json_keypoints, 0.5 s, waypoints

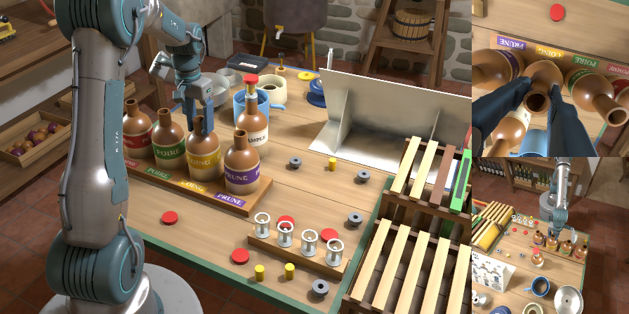R 554 -78 185, 0 0 -100, 48 88 0, 34. Base. Camera -410 -293 829, 79 9 -61, 8 -100 -4
{"arm": {"points": [554.1, -77.5, 304.6, 541.0, -101.5, 184.6, 567.2, -53.7, 184.5]}, "base": [0.0, 0.0, 0.000]}

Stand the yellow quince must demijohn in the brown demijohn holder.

{"arm": {"points": [553.0, -77.8, 295.1, 535.8, -109.2, 175.1, 570.1, -46.4, 175.1]}, "base": [0.0, -0.3, 0.000]}
